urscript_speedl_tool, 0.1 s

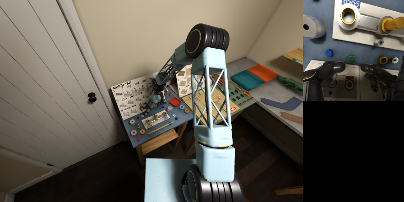R 36 872 653, -6 100 -4, -82 -7 -57, 37, tips 0 -32 158, 30 124 158, 0 28 160, -30 126 156. Base. Camera 905, 0 77 64, 100 0 0

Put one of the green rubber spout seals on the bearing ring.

speedl(in_tool([0.006, -0.006, 0.061, 0.00, 0.00, 0.00]), a=5)
rq_move(194)
set_thumb([0.000, 0.000, 0.000])
set_index([0.000, 0.000, 0.000])
set_middle([0.000, 0.000, 0.000])
set_ring([0.000, 0.000, 0.000])
set_base([0.000, 0.000, 0.00])
